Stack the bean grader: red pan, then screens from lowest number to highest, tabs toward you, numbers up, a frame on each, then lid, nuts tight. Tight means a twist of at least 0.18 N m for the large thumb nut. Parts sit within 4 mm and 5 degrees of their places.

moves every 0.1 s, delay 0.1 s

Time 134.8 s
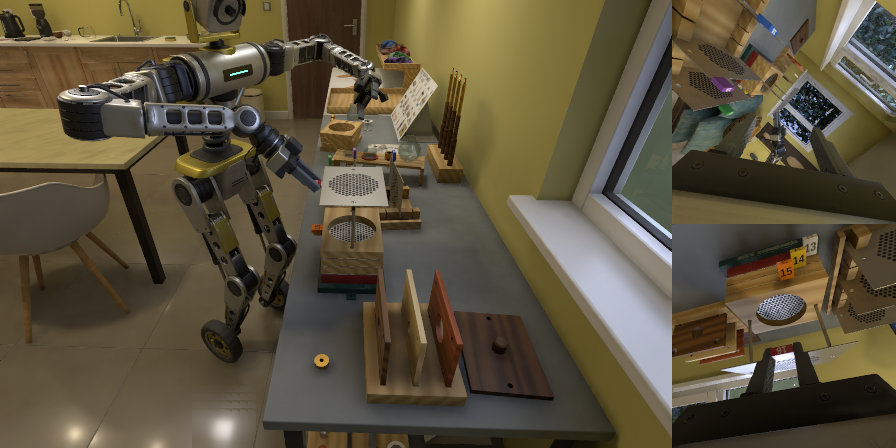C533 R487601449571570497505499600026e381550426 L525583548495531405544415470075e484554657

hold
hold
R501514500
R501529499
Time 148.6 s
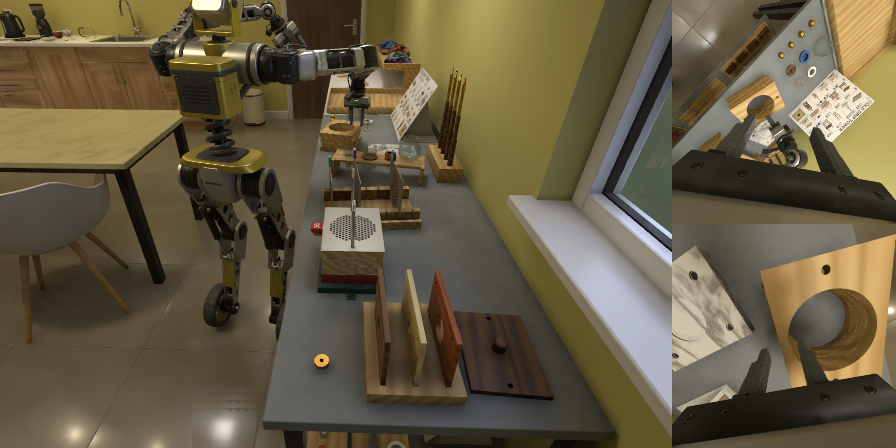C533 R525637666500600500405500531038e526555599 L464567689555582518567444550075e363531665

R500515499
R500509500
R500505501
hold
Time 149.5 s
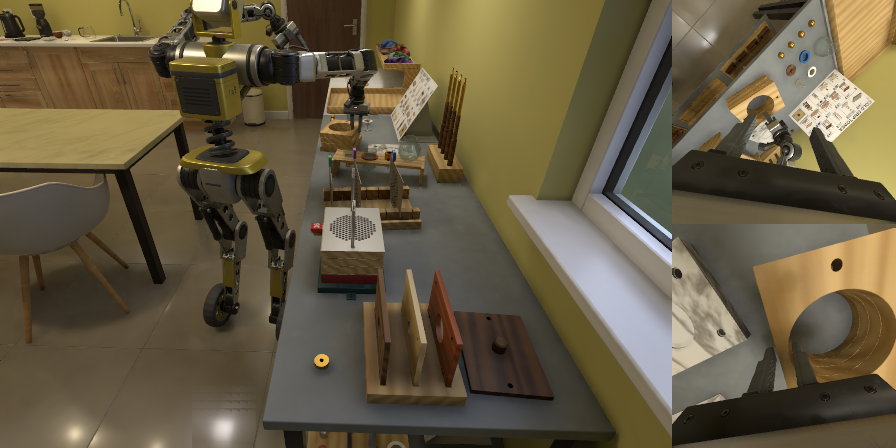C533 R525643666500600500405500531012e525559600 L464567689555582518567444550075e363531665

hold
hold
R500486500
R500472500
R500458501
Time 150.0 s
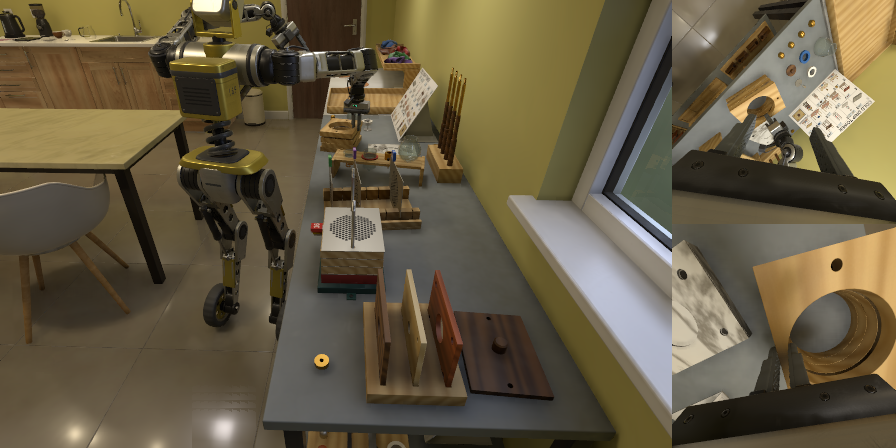C533 R525639666500600500405500531013e525558600 L464567689555582518567444550075e363531665

R500452500
R500449500
R500450500
R499451500
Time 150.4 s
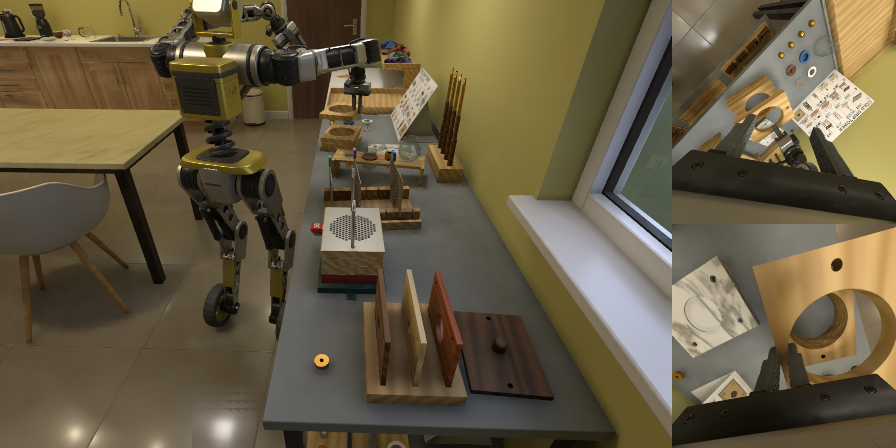C533 R525619666500600500405500531013e527549596 L464567689555582518567444550075e363531665

R500451500
R500451500
R500452500e497479499
R500456500
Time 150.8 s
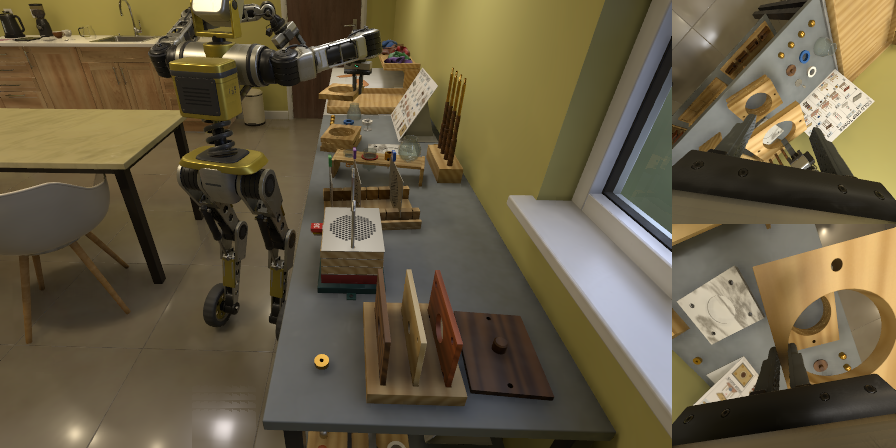C533 R525598666500600500405500531013e527542594 L464567689555582518567444550075e363531665

R500463500
R499479501
R500492501
R500499500
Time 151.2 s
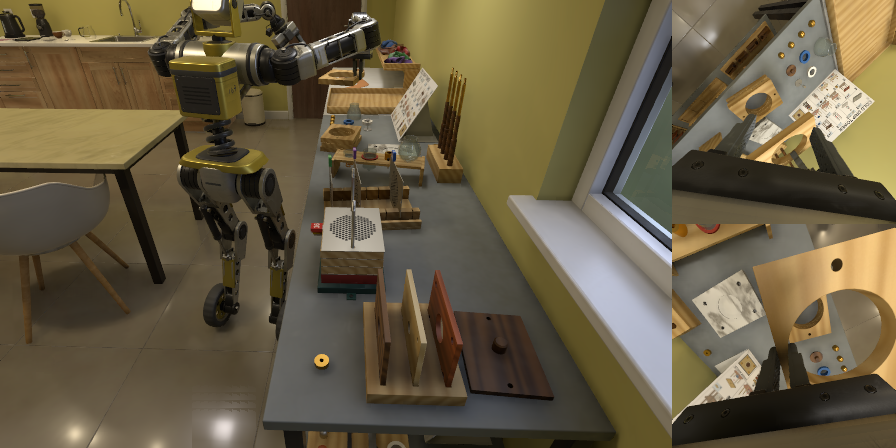C533 R525585666500600500405500531013e526536594 L463567689555582518567444550075e363531665

hold
hold
B500500497
B500500492
B500500486
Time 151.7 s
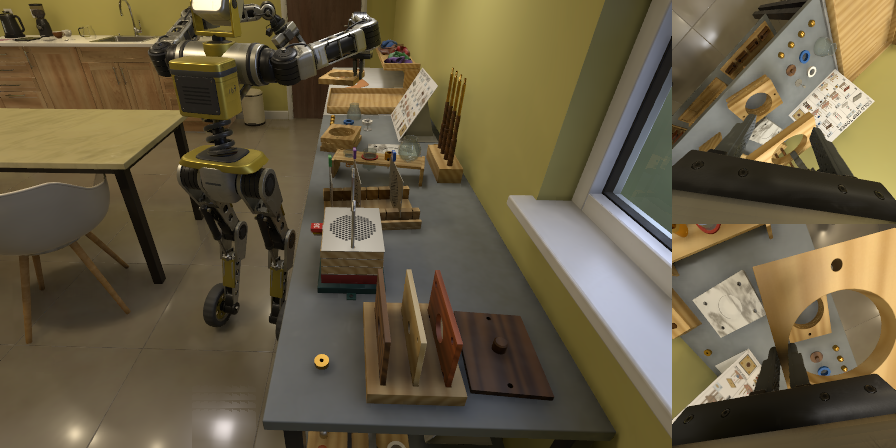C533 R525585666500600500405500531013e526535594 L464567689555582517567444550075e363531665

B500500479
B500500473
R500499499 L501500499 B500500468
B500500463
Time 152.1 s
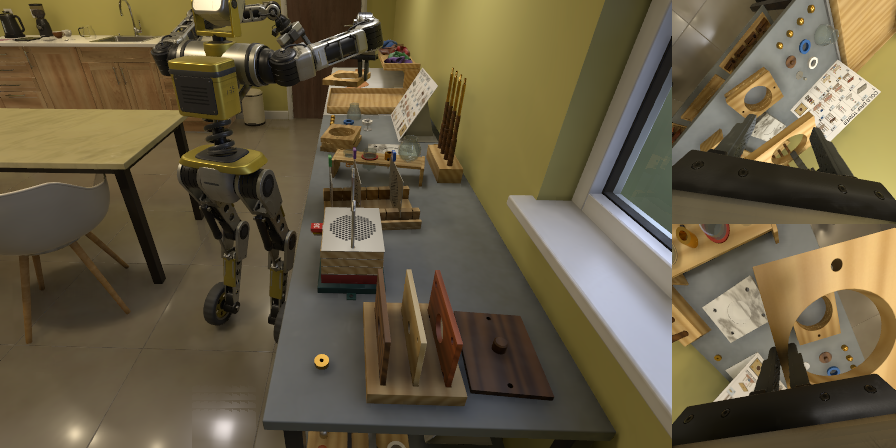C533 R531585659500600500407500537013e527535586 L471567686556582514570444546075e369531667

B500500457
B500500452
R500499499 B500500447
B500500442
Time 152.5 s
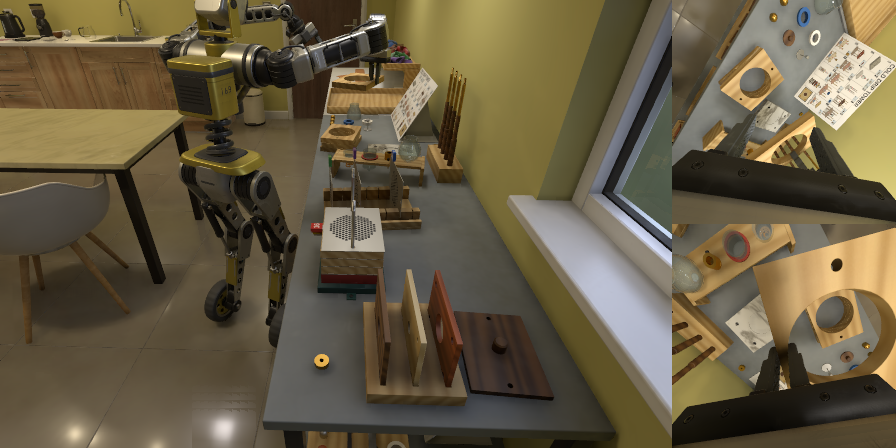C533 R541585642500600500413500549013e529535570 L486567676557582507575444536075e383531671

B500500438
R500500500 B500500434
B500500431
R500499499 L500500499 B500500427
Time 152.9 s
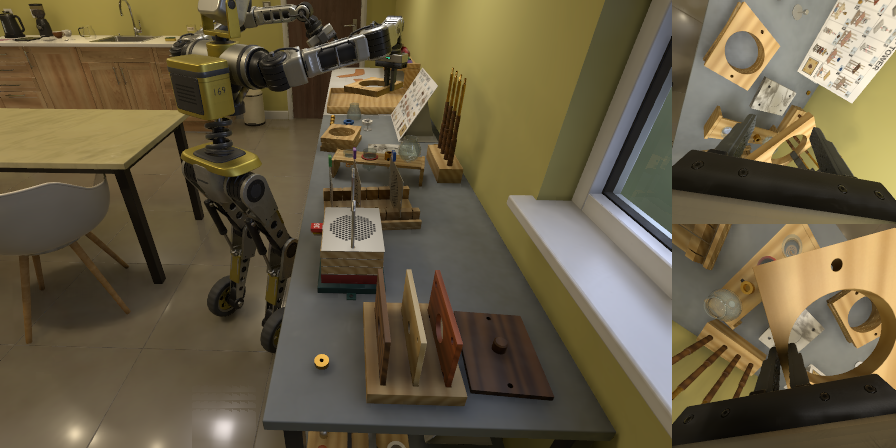C533 R553585615500600500423500564013e528536547 L505567659558582496580445522075e402531673

B500500424
B500500421
B500500419
B500500418
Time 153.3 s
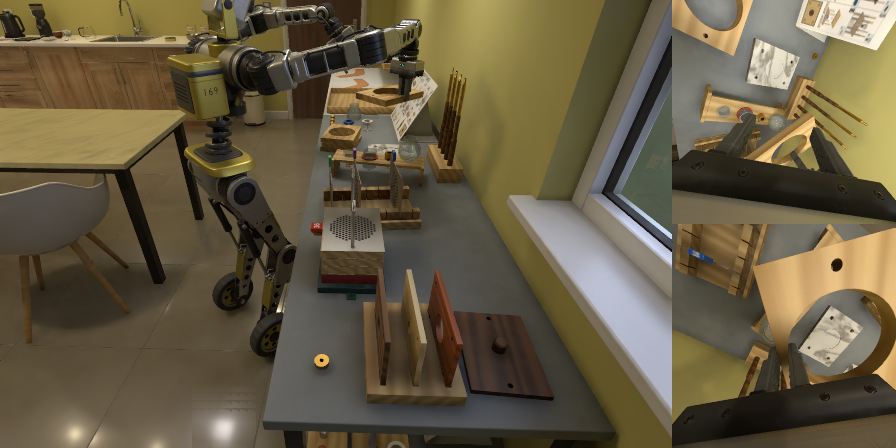C533 R560585579500600500440500580013e520536519 L523567633555582483583445503075e427531671

B500500416
L500499500 B500500415
B500500415
B500500415
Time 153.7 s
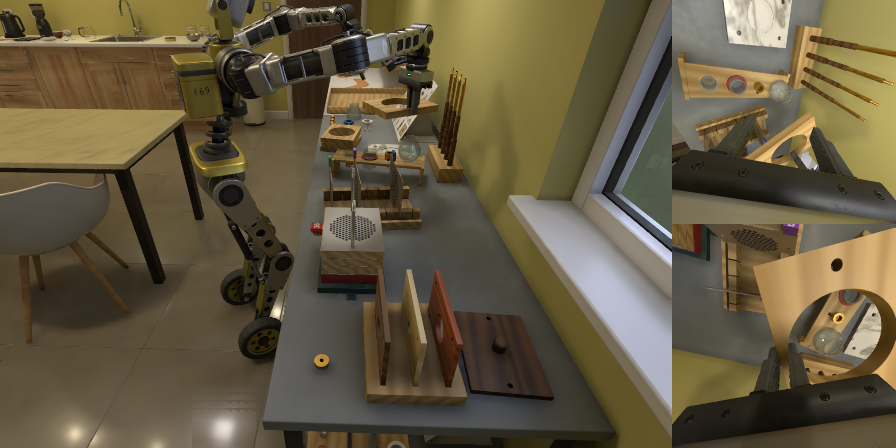C533 R559585540500600500462500592013e505536492 L537567601549582470581445482075e453531662

B500500415
B500500415
B500500417
B500500419
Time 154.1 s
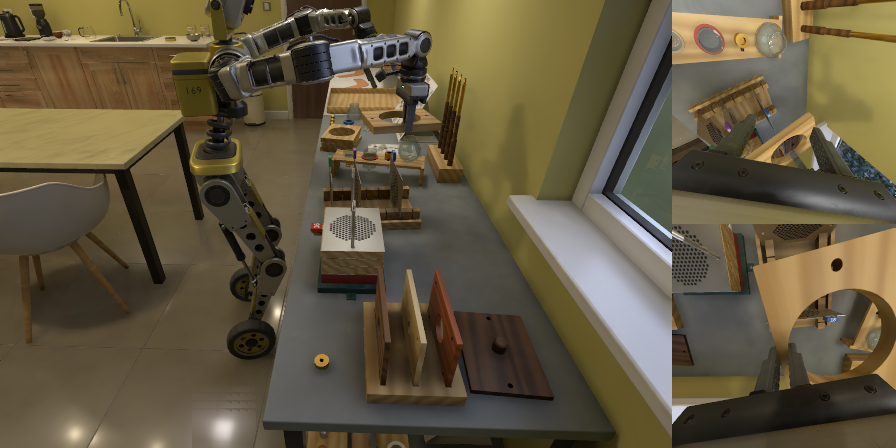C533 R547585501500600500487500599013e482536469 L541567566540582458574445462075e476531646

B500500421
B500500423
B500500425
B500500428
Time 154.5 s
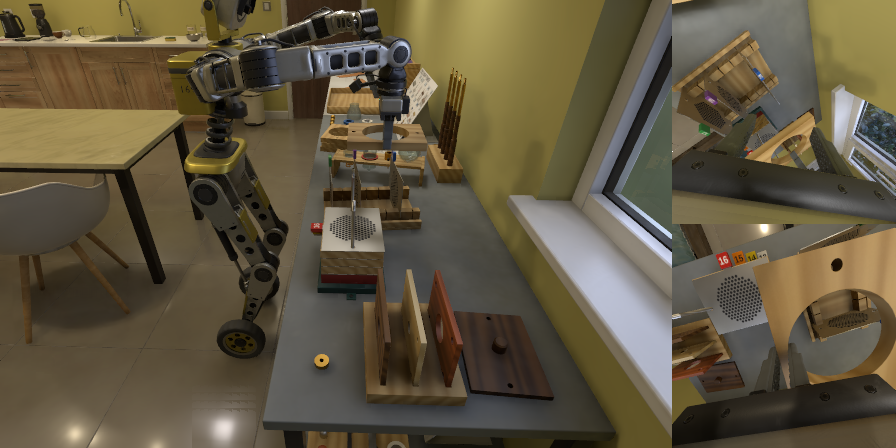C533 R527585469500600500511500599013e457536453 L537567534529582450563445445075e493531627

B500500432
B500500437
B500500441
R501499501 B500500445
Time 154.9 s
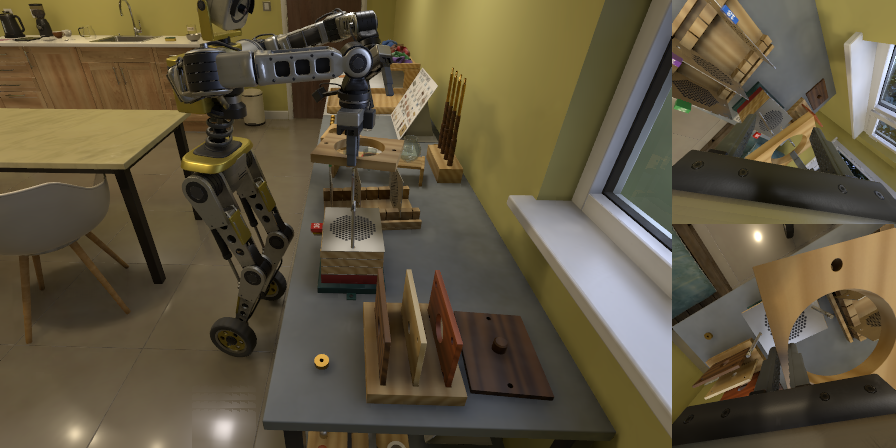C533 R504585446500600500531500595013e432536444 L528567507518582445550445433075e503531607

L500500501 B500500450
B500500455
B500500460
B500500466
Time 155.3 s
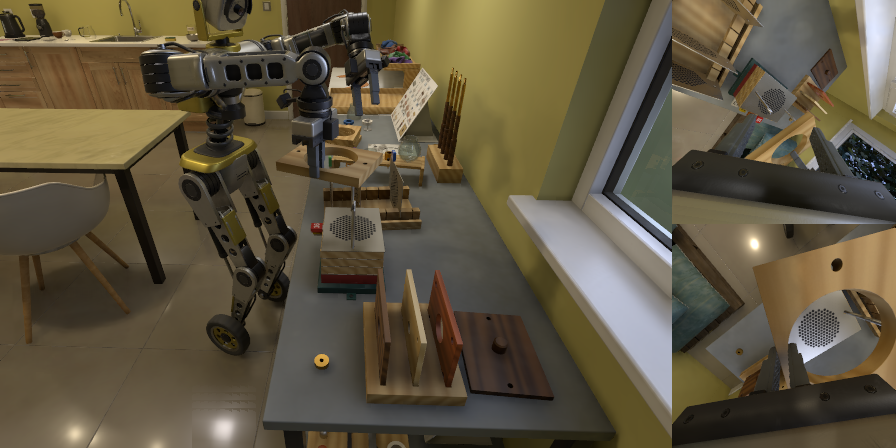C533 R485585432500600500545500589013e413536442 L517567489509582443539445426075e509531592

B500500472
R501499501 B500500477
L501500501 B500500483
R501499501 B500500489
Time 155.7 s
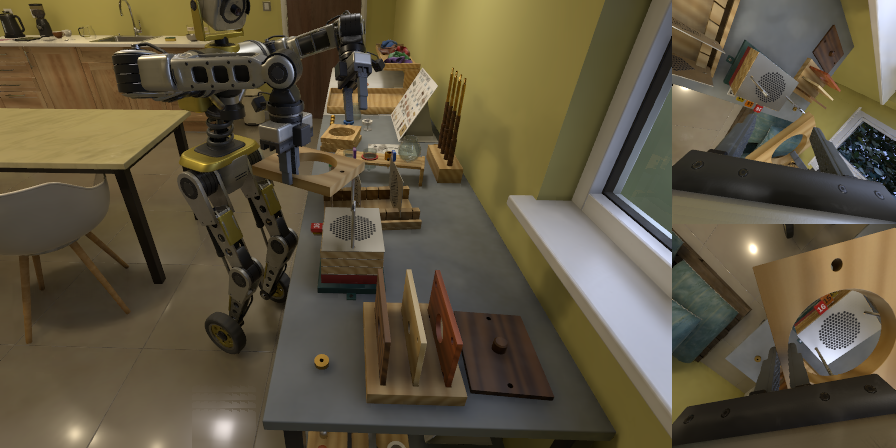C533 R472585425500600500553500585013e402536442 L510567479504582442532444423075e510531582

hold
hold
hold
hold
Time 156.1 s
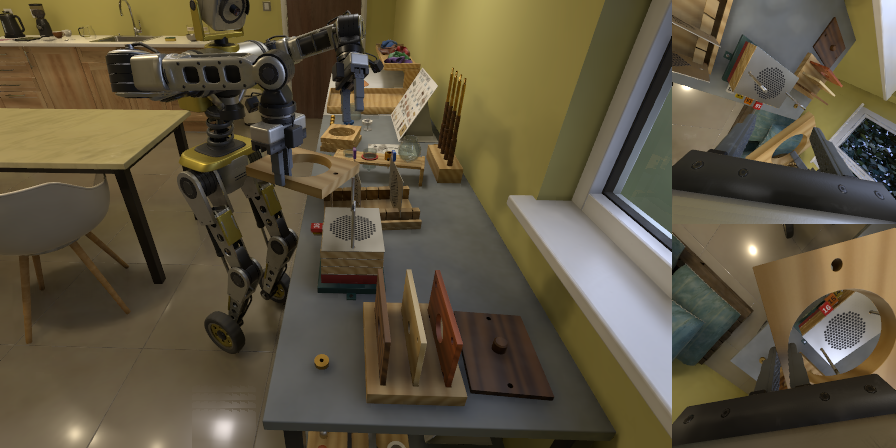C533 R470585424500600500555500584013e400535442 L508567477503582442531444423075e511531580

hold
R505494507500508500500
R510489514500516500500
R514489518501519499500
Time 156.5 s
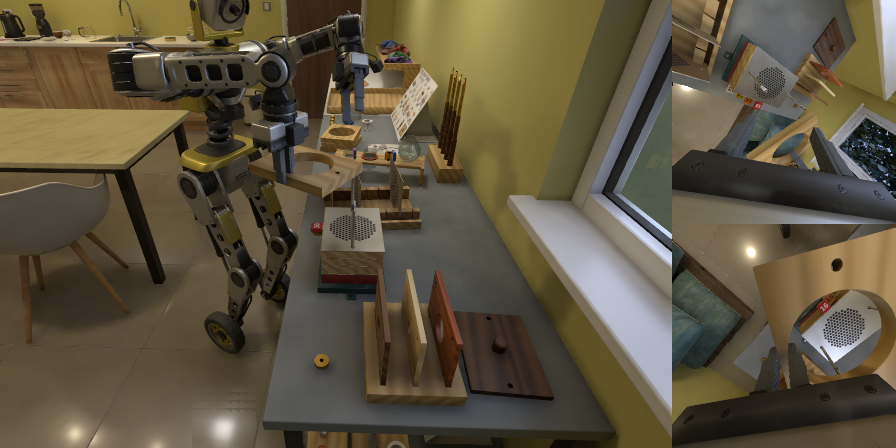C533 R471584426500600499562501579013e401535442 L508567477503582442531444423075e511531580

R515494520501519499500
R515497520501519500500
R515497520500519500500
R516498520500519499500
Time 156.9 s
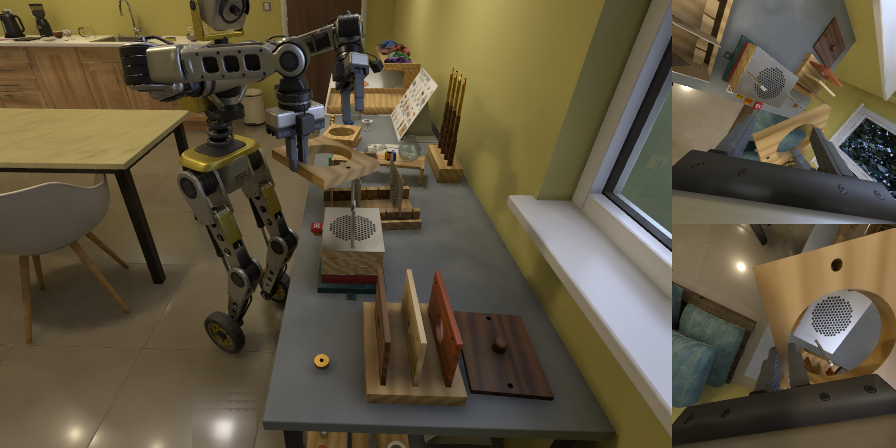C533 R478582434499600500582500557013e406533444 L508567477503582442531444423075e511531580

R516500520501519499500
R516502520501519499500
R516503519500519499500
R514506518500519500500
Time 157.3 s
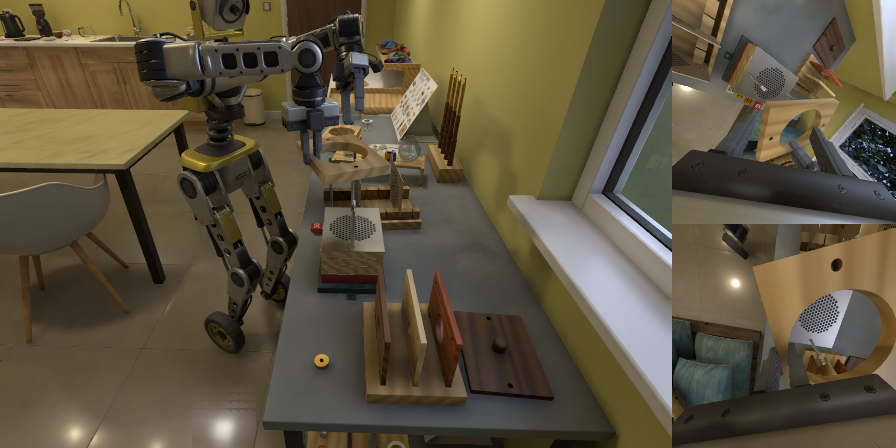C533 R485582443500600500595500531013e412532446 L508567477503582442531444423075e511531580

R513510516501519500500
R511516513501519499500
R508520509500518499500
R503521505500512499500
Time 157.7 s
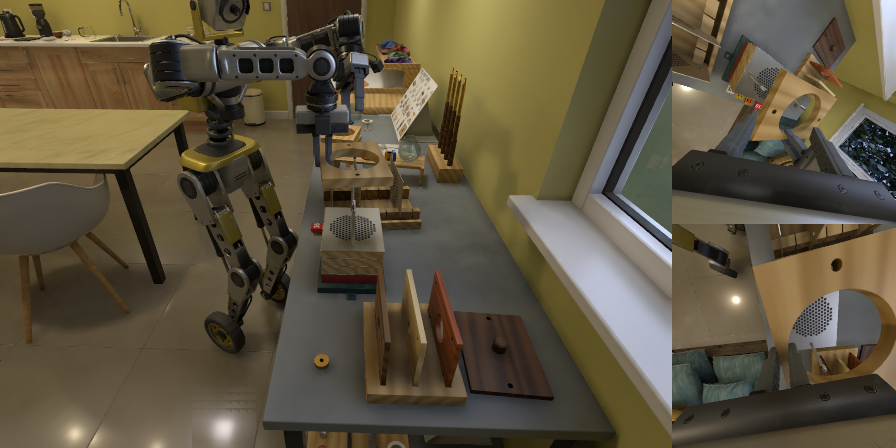C533 R490588449500600500600500503013e418533449 L508567477503582442531444423075e511531580

R501520502e502504499
R500512500500501499500
hold
hold
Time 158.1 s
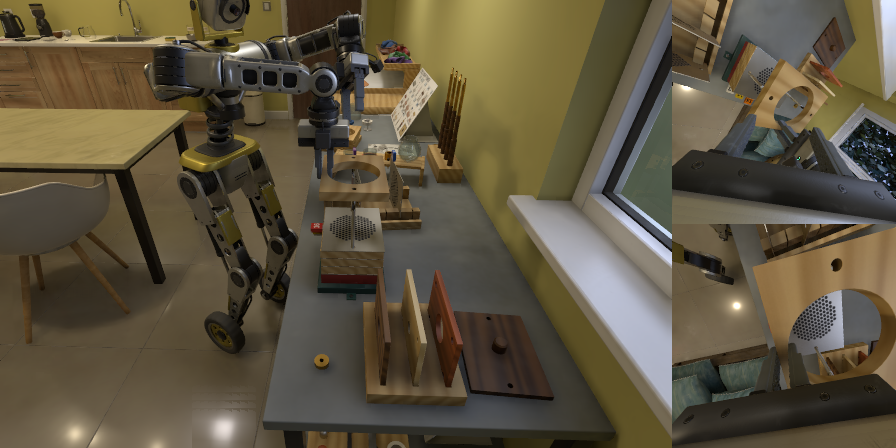C533 R491595450500600500600500495013e419535448 L508567477503582442531444423075e511531580

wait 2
R501500500
R501502500500501500500
R500503500
R500504500
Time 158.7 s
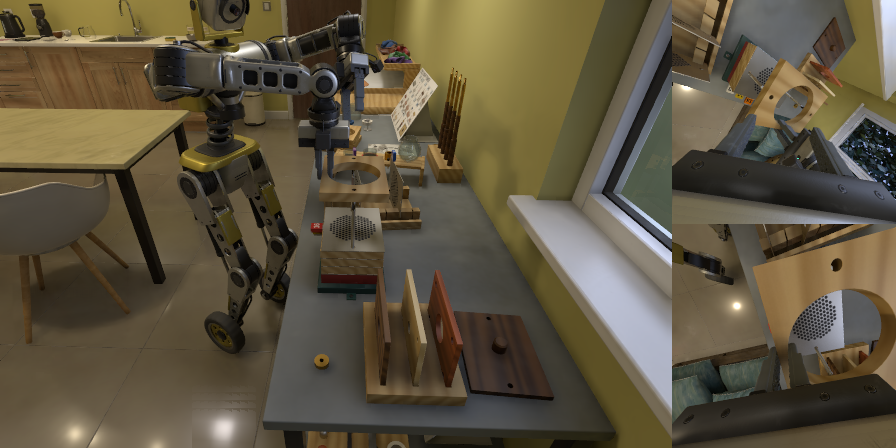C533 R491596450500600500600500494013e419535449 L508567477503582442531444423075e511531580

R500504500
R500504500
R500504500
R500504500
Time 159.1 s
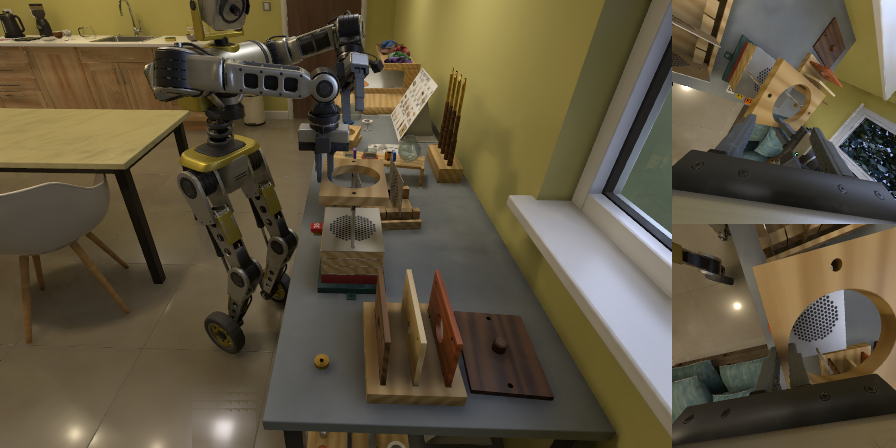C533 R491598450500600500600500494013e419536448 L508567477503582442531444423075e511531580

R500503500
hold
hold
hold
R500517500
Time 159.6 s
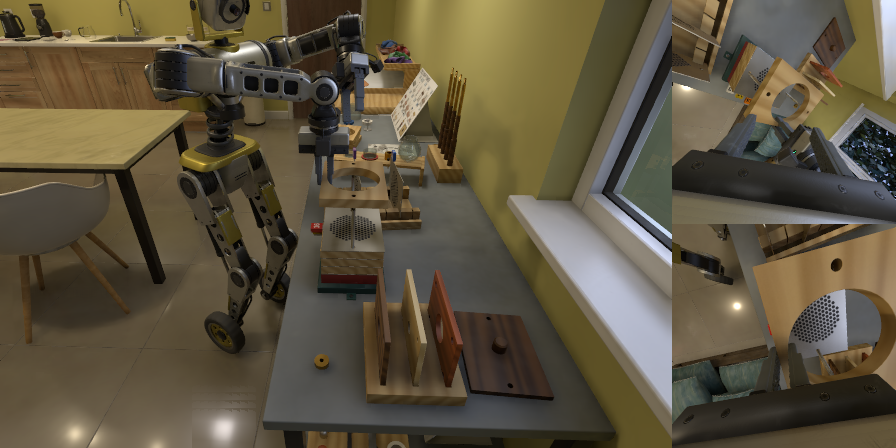C533 R491599450500600500600500494013e419536448 L508567477503582442531444423075e511531580

R501536500
R500548500
R501548500
R500541500
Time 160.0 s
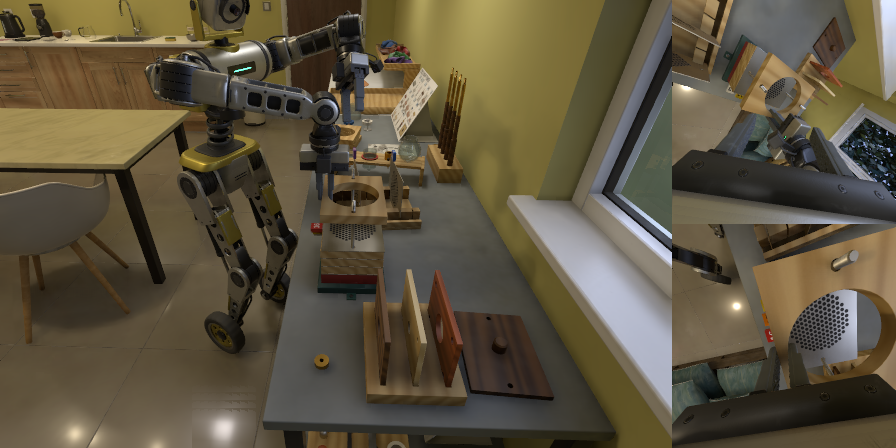C533 R491612450500600500600500494013e420542448 L508567477503582442531444423075e511531580

R500530500
R500519500
R501512500499500499516
R500506500
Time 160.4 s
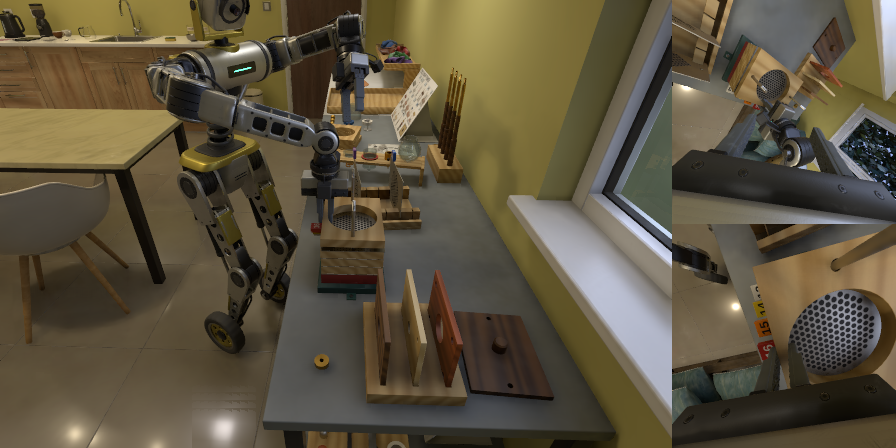C533 R491627450500600500600500494013e422549448 L508567477503582442531444423075e511531580

R500502500500500500500
hold
hold
hold
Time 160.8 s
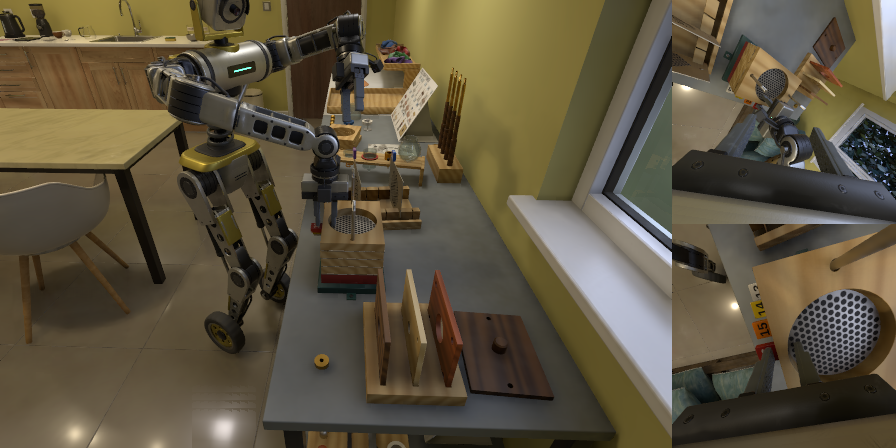C533 R491628449500600500600500494029e423550448 L508567477503582442531444423075e511531580

R500482500 L502492506
R500466501500498499517 L503484512
R501464506500492496500 L503479517
R501473512500486494500 L504479518
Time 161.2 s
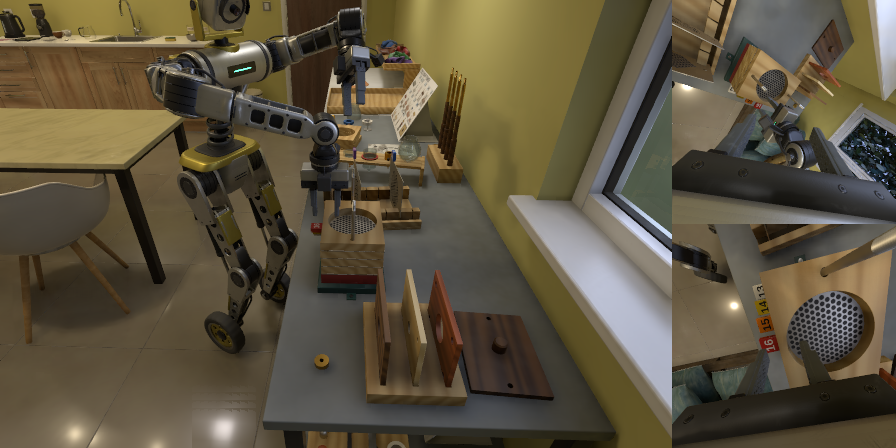C533 R491619450502600500600498497046e421547447 L509563480503582442531444423075e511529583

R502479518499483492500 L505478518
R502484523499483492500 L505475518
R501488527499483492500e492490498 L505475520
R501491528498483492500e492492498 L505475520
